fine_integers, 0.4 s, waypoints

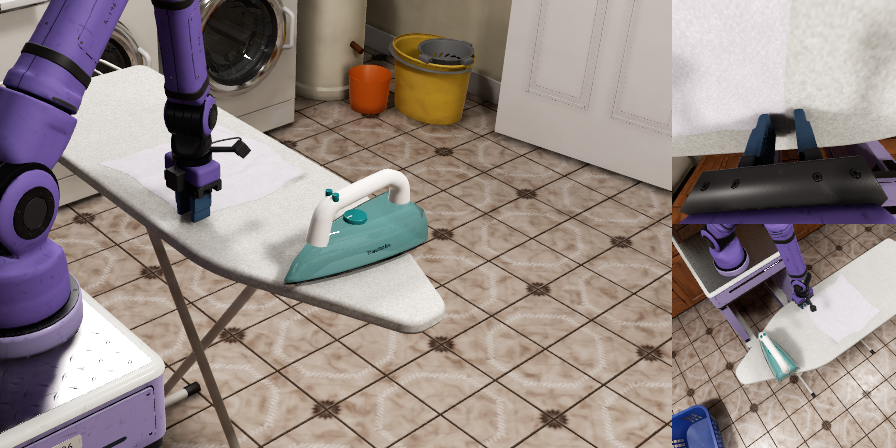R 659 98 898, 0 0 -100, 8 -100 0, 26. Camera -276 -1259 1881, 59 62 -52, 74 -67 4
65896,9841,89795,-31387,-1198,-4,2637

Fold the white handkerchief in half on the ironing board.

65815,9836,89267,-31388,-1195,-41,2638
